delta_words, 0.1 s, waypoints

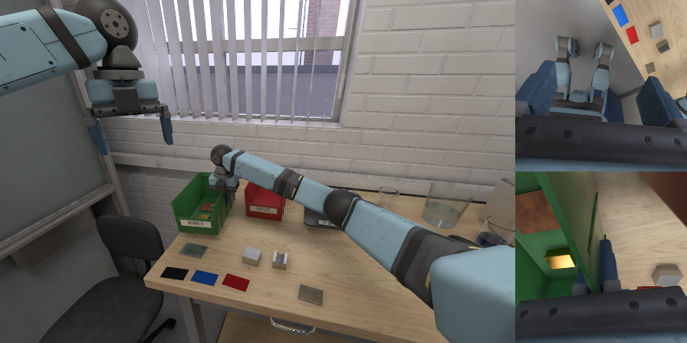R -116 420 637, 0 100 0, 99 0 -15, 3. L -221 112 365, 0 100 0, 85 0 53, 94. Camera 1420, 0 43 90, 100 0 0

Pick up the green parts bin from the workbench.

R right 1 up 43 away 1 tipaway 1 tipleft 1 close 3 L up 1 near 1 tipaway 0
